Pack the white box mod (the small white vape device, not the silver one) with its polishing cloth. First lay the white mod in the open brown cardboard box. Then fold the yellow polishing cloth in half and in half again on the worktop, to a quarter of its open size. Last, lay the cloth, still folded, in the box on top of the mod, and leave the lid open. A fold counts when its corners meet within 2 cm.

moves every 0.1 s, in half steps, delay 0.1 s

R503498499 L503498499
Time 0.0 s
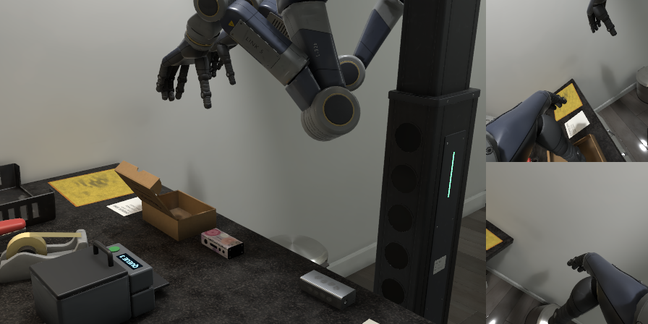C518 R484562623500600500436500577096t515488623i521606624m504606625r487607622l472604602e565553592 L472558536500600500564500423096t515512623i521394624m504394625r487393622l472396602e541558499

R503504499 L503504499e500506500
R503516499e500518500 L504518500e502518501
R504532501e500534500 L504532500e502532501
R504544501e502542501 L502544501e506540502
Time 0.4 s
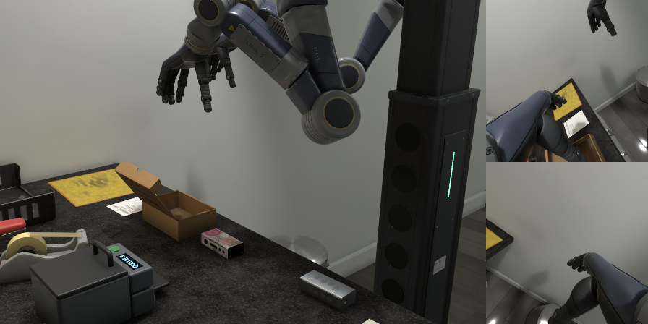C518 R484565623500600500436500577096t515488623i521606624m504606625r487607622l472604602e565555592 L472561535500600500564500423096t515512623i521394624m504394625r487393622l472396602e541560499

R503550499e504544500 L502550501e511540504
R503544499e503542499 L504544500e508540503
R503538499e500540500 L504538500e502540501
R503536499e499538502 L503536499e498540499
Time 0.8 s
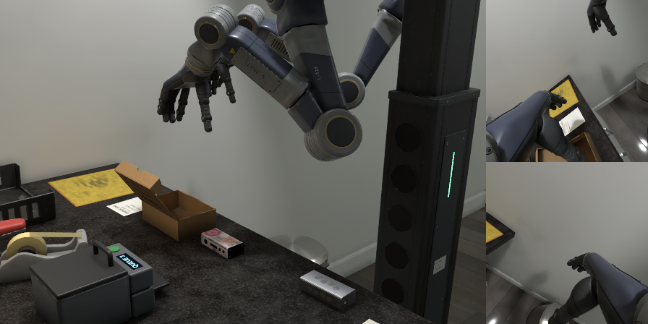C518 R484576623500600500436500577096t515488623i521606624m504606625r487607622l472604602e566567592 L472573536500600500564500423096t515512623i521394624m504394625r487393622l472396602e543571500

R502534501e497538501 L502534501e494540498
R502524501e494534500 L504524501e485540494
Le489522496
L503500499
